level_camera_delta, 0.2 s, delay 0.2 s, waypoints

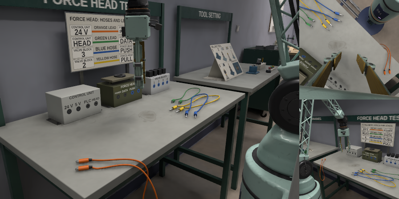R -37 194 894, 2 100 3, -7 3 -100, 68. Camera 1234, 0 29 96, 100 0 0

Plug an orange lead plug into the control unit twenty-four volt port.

R450530400497499502484
